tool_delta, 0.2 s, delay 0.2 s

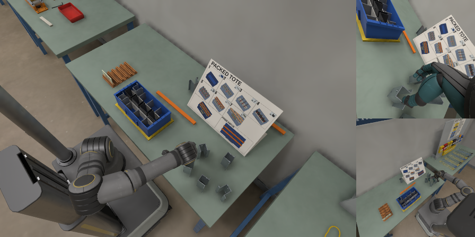R 44 886 356, -7 99 -15, 39 17 91, 52, tips 12 7 104, 18 72 105, 3 72 105. Base. Camera 1031, 0 85 52, 100 0 0

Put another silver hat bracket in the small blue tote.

R488492528501498492501t500500500i500500500m500500500 B500500500
